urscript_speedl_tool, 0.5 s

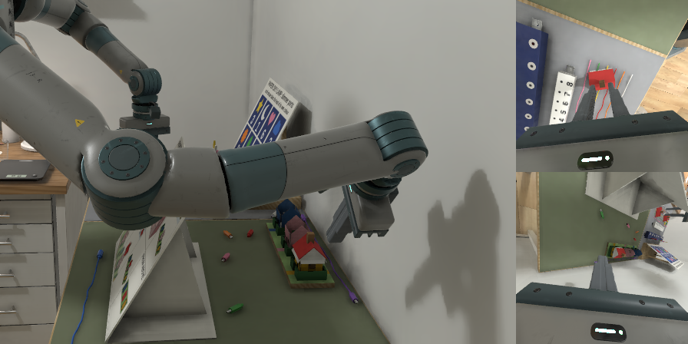R 147 391 950, -15 76 64, -17 -65 74, 0. L -285 531 1646, 0 100 -1, -81 -1 -59, 30. Base. Camera 1412, 1 29 96, 100 -5 0

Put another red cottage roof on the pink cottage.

speedl(in_tool([0.000, 0.000, 0.000, 0.00, 0.00, 0.00]), a=5) # right
rq_move(255) # right
speedl(in_tool([0.003, -0.001, 0.001, 0.00, 0.00, 0.00]), a=5) # left
rq_move(195) # left
set_base([0.000, 0.000, 0.000])
